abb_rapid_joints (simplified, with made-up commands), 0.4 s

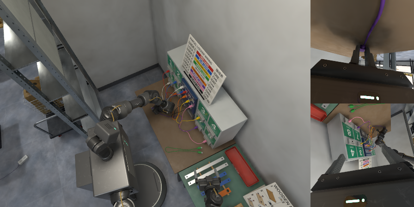R joints 79 56 -81 109 -40 16 70, 540 -171 399, 18 80 -57, -98 22 0, 110. L joints 62 30 -132 53 -70 -5 -106, 366 551 18, -40 53 -74, -80 -61 0, 16. Torso joints 922. Base. Camera 308 -339 1643, 5 50 -86, 96 -26 -10
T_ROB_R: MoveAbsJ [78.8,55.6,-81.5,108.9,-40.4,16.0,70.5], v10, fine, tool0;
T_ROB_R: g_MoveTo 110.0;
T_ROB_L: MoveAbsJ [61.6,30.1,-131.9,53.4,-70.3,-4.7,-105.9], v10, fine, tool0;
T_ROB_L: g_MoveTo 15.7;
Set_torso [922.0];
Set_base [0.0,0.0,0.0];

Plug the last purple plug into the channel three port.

T_ROB_R: MoveAbsJ [78.8,55.6,-81.5,108.9,-40.4,15.9,70.5], v10, fine, tool0;
T_ROB_L: MoveAbsJ [62.7,31.4,-131.2,57.0,-71.1,-6.0,-104.2], v40, fine, tool0;
T_ROB_L: g_MoveTo 0.0;
Set_base [-0.2,0.0,0.0];
